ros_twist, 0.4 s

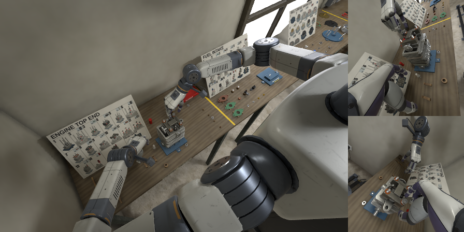R 479 67 228, 0 0 -100, -4 100 0, 25, tips 15 19 124, 15 75 126, 7 44 74, -10 40 66, -21 39 60. L 417 297 170, 0 0 -100, -67 74 0, 81, tips 15 2 124, 24 -95 125, 6 -95 125, -10 -40 66, -21 -39 59. Base. Camera 88 344 950, 44 -31 -84, -58 -82 0

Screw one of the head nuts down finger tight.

right_twist: {linear: {x: 0.001, y: 0.009, z: 0.000}, angular: {x: 0.00, y: 0.00, z: 0.00}}
right_gripper: {position: 0.025}
right_thumb: {thumb_x: 0.000, thumb_y: 0.000, thumb_z: 0.000}
right_index: {index_x: 0.000, index_y: 0.000, index_z: 0.000}
right_middle: {middle_x: 0.000, middle_y: 0.000, middle_z: 0.000}
right_ring: {ring_x: 0.000, ring_y: 0.000, ring_z: 0.000}
right_little: {little_x: 0.000, little_y: 0.000, little_z: 0.000}
left_twist: {linear: {x: 0.000, y: 0.000, z: 0.000}, angular: {x: 0.00, y: 0.00, z: 0.00}}
left_gripper: {position: 0.082}
left_thumb: {thumb_x: 0.000, thumb_y: 0.000, thumb_z: 0.000}
left_index: {index_x: 0.000, index_y: 0.000, index_z: 0.000}
left_middle: {middle_x: 0.000, middle_y: 0.000, middle_z: 0.000}
left_ring: {ring_x: 0.000, ring_y: 0.000, ring_z: 0.000}
left_little: {little_x: 0.000, little_y: 0.000, little_z: 0.000}
cmd_vel: {linear: {x: 0.000, y: 0.000}, angular: {z: 0.000}}
